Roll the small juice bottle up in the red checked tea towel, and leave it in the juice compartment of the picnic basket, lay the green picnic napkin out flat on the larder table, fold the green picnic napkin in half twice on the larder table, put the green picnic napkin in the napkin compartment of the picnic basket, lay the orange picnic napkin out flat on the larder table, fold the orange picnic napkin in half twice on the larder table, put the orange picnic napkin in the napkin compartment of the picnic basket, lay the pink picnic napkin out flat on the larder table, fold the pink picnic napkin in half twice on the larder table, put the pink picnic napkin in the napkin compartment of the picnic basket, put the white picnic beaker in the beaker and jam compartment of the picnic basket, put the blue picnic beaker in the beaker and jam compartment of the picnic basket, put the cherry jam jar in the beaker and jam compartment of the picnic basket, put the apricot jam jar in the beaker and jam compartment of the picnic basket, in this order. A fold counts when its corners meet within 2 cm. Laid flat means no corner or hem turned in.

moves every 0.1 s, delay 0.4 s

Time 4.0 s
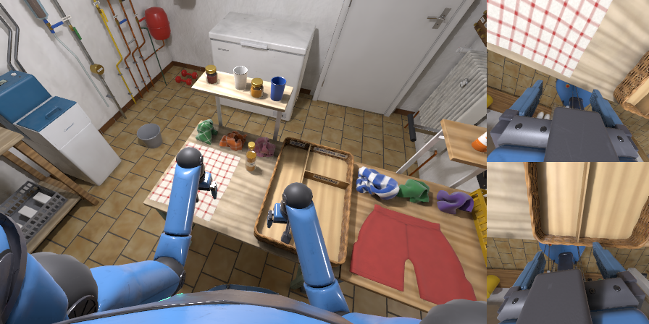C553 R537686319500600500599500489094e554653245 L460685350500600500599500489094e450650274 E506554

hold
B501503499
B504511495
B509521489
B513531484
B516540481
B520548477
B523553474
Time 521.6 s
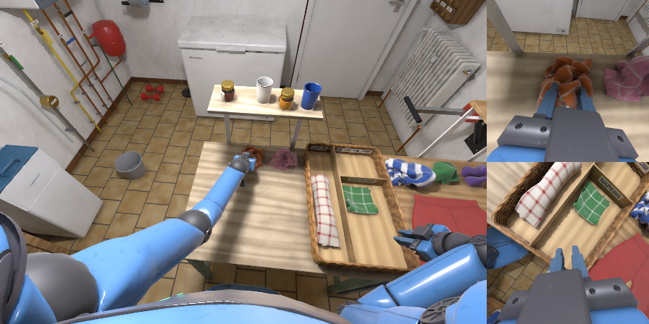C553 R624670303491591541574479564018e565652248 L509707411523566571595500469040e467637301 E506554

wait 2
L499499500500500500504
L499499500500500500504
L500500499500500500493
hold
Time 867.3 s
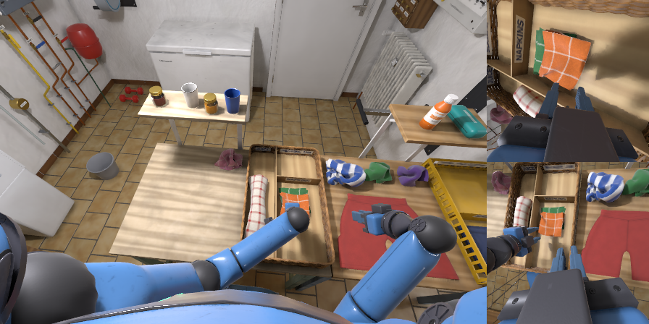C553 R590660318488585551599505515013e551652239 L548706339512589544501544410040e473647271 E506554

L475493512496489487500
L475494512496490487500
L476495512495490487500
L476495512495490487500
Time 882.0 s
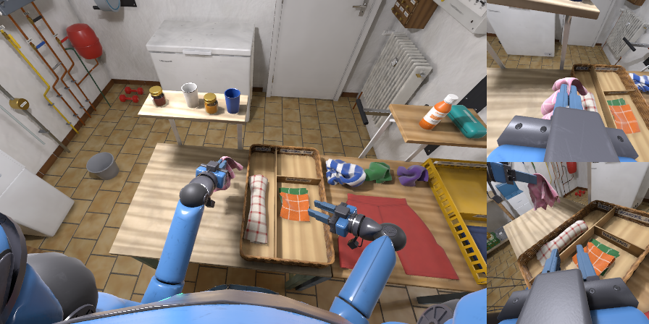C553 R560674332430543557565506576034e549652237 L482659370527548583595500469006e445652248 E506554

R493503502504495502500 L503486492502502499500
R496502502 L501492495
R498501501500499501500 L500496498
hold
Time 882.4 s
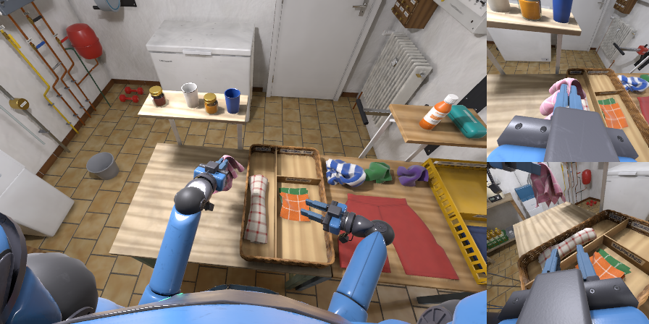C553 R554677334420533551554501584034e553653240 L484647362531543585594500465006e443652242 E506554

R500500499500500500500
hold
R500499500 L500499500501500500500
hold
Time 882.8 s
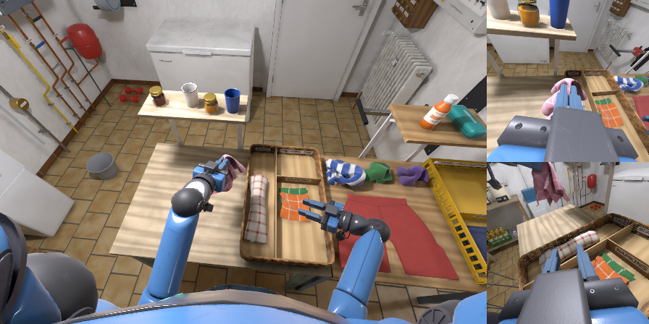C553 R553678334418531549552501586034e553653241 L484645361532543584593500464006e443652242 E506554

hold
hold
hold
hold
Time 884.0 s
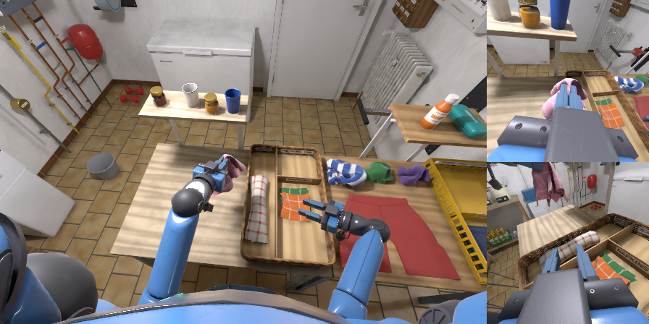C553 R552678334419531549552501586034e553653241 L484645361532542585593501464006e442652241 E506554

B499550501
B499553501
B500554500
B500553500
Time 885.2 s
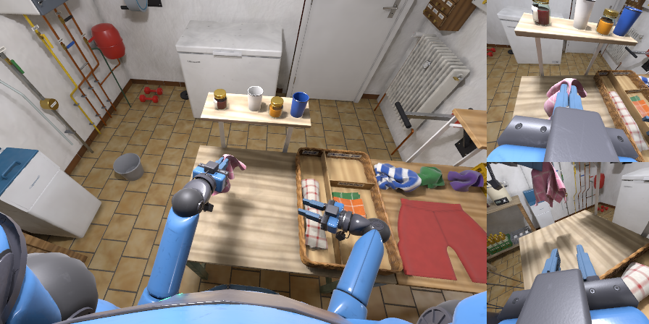C553 R553678334419531549552500586034e557653241 L485645361533542585593500464006e446652241 E506554

hold
hold
hold
hold
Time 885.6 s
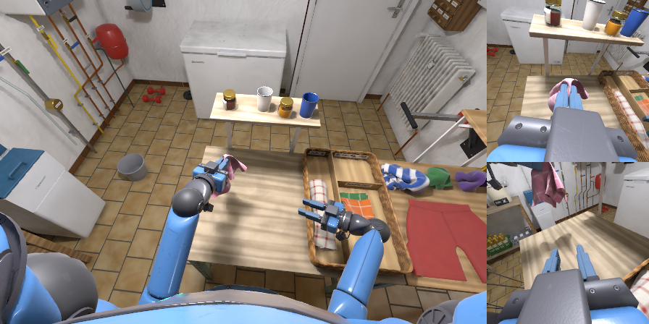C553 R553678334419531549552500586034e554653241 L485645361533542585593500464006e444652241 E506554

R498500500
hold
hold
hold
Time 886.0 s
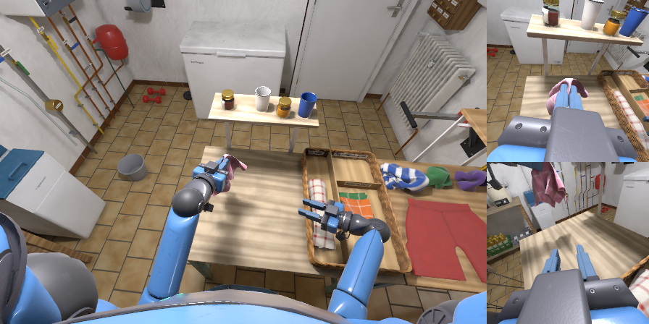C553 R552678334419531549552501586034e553653241 L484645361532542585593500464006e442652241 E506554

hold
hold
hold
hold
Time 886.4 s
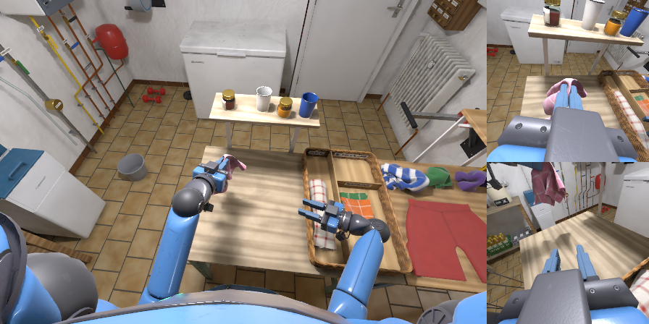C553 R552678334419531549552500586034e553653241 L485645361533542585593500464006e443652241 E506554

hold
hold
hold
hold
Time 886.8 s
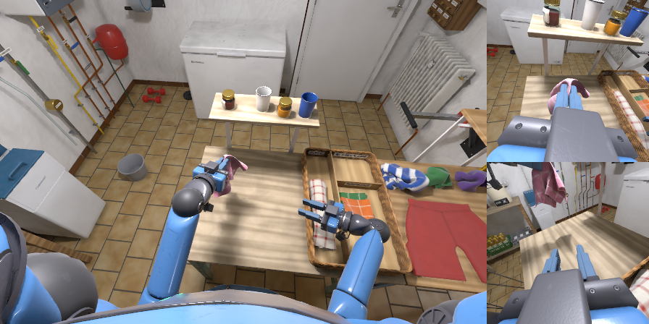C553 R553678334419531549552500586034e553653241 L485645361532542585593500464006e443652241 E506554

hold
hold
hold
hold
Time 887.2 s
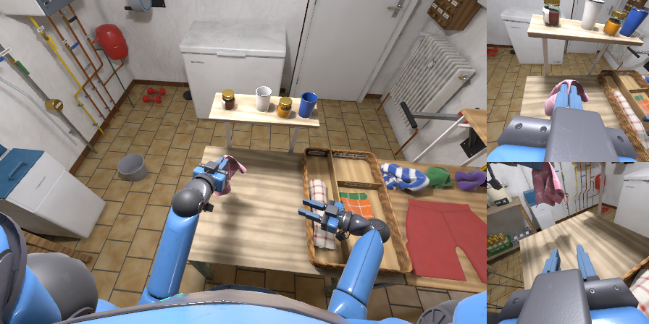C553 R552678334419531549552501586034e553653241 L485645361532542585593500464006e443652241 E506554

hold
hold
hold
hold
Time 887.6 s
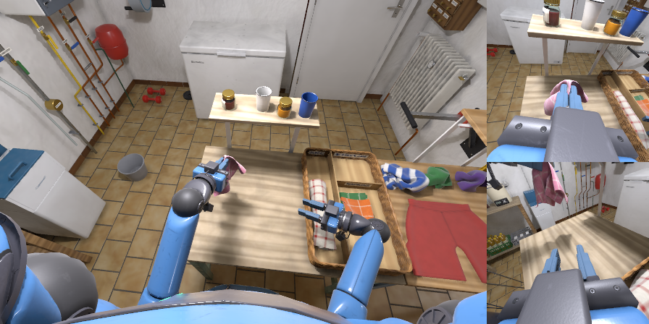C553 R552678334419531549552500586034e553653241 L485645361532542585593500464006e443652241 E506554

hold
hold
hold
hold
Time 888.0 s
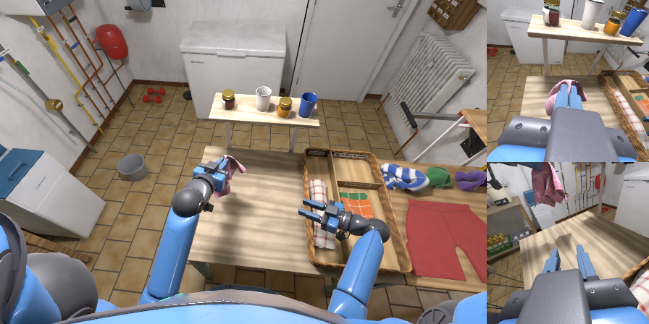C553 R552678334419531549552500586034e553653241 L485645361532542585593500464006e443652241 E506554

hold
hold
hold
hold
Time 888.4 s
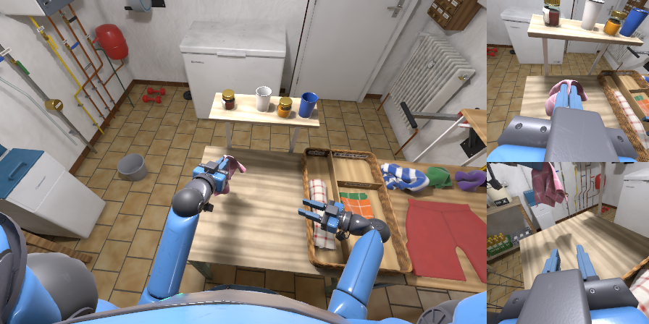C553 R552678334419531549552500586034e553653241 L485645361532542585593500464006e443652241 E506554

hold
hold
hold
hold
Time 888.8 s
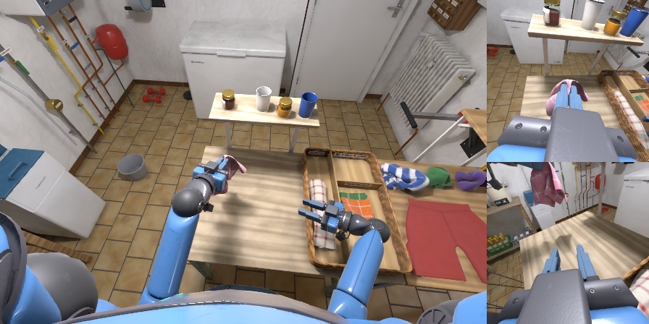C553 R552678334419531549552500586034e553653241 L485645361532542585593500464006e443652241 E506554

hold
hold
hold
hold
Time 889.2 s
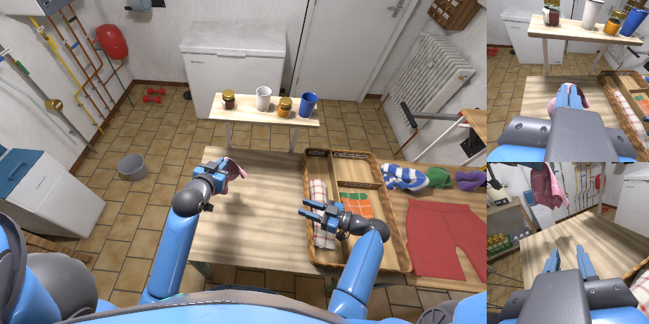C553 R552678334419531549552500586034e553653241 L485645361533542585593500464006e443652241 E506554

hold
hold
hold
hold
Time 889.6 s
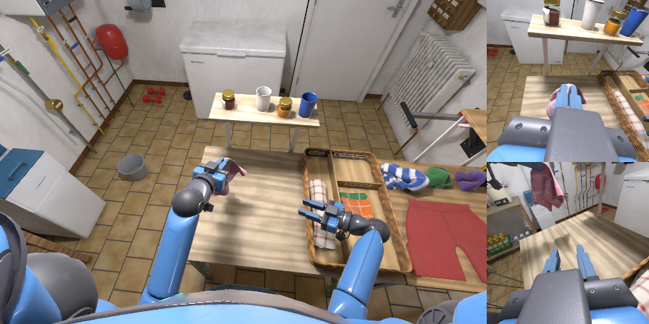C553 R552678334419531549552500586034e553653241 L485645361532542585593500464006e443652241 E506554

hold
hold
hold
hold
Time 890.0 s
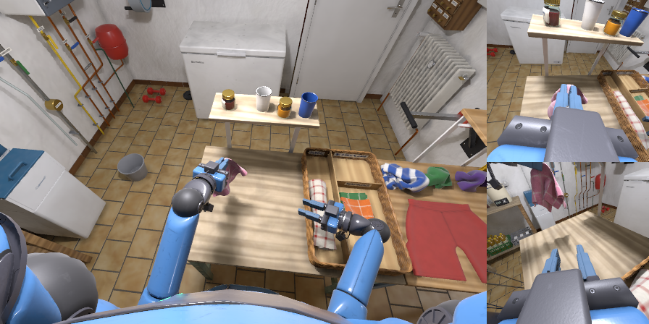C553 R552678334419531549552500586034e553653241 L485645361532542585593500464006e443652241 E506554

hold
hold
hold
hold
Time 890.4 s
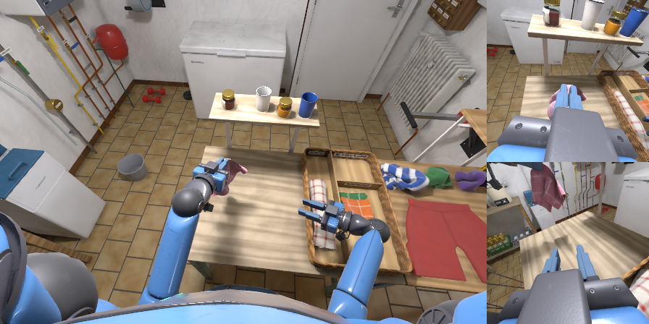C553 R552678334419531549552500586034e553653241 L485645361532542585593500464006e443652241 E506554

hold
hold
hold
hold
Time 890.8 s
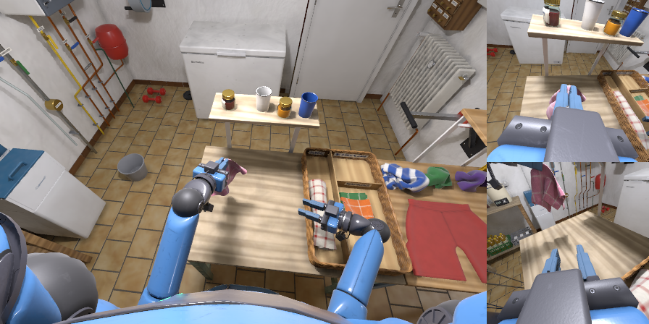C553 R552678334419531549552500586034e553653241 L485645361533542585593500464006e443652241 E506554

hold
hold
hold
hold
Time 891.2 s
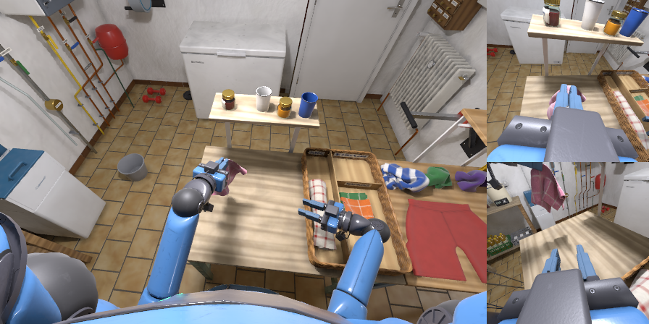C553 R552678334419531549552500586034e553653241 L485645361532542585593500464006e443652241 E506554

hold
hold
hold
hold
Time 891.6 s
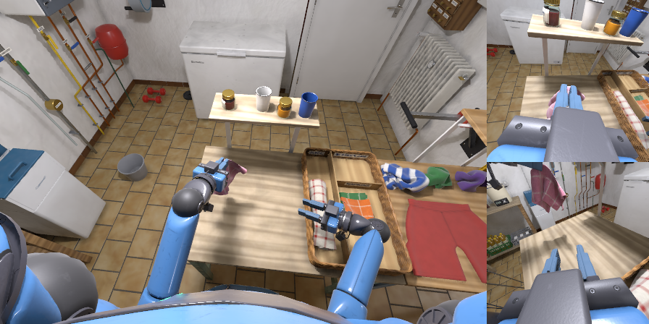C553 R552678334419531549552500586034e553653241 L485645361533542585593500464006e443652241 E506554

hold
hold
hold
hold
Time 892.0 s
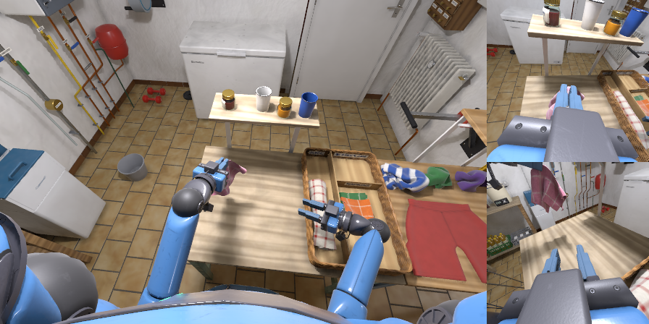C553 R552678334419531549552500586034e553653241 L485645361533542585593500464006e443652241 E506554

hold
hold
hold
hold
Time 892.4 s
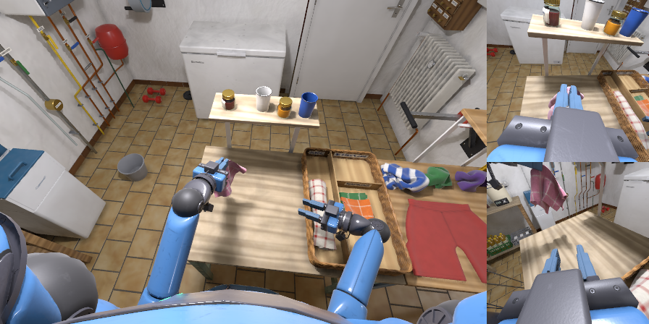C553 R552678334419531549552500586034e553653241 L485645361533542585593500464006e443652241 E506554

hold
hold
hold
hold
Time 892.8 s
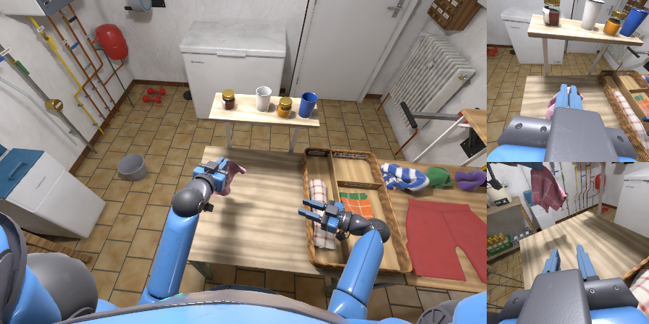C553 R552678334419531549552500586034e553653241 L485645361532542585593500464006e443652241 E506554

hold
hold
hold
hold
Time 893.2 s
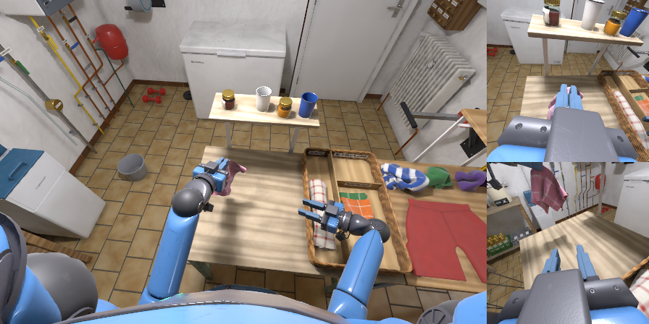C553 R552678334419531549552500586034e553653241 L485645361533542585593500464006e443652241 E506554

hold
hold
hold
hold
